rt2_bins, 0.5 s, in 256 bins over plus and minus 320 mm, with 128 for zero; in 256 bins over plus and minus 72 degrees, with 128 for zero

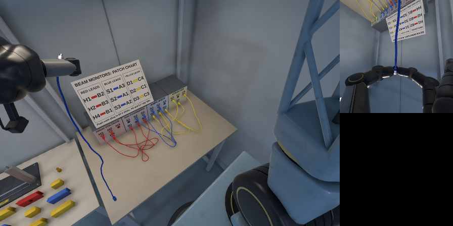R 558 214 758, 68 -56 -47, 64 77 1, 6, tips 0 -18 158, 30 123 158, 0 12 161, -30 126 155. Camera 142 217 952, 51 -42 -75, -64 -77 0

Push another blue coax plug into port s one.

0 128 128 128 128 128 129 255 128 128 128 128 128 128 128 128 128 128 128 128
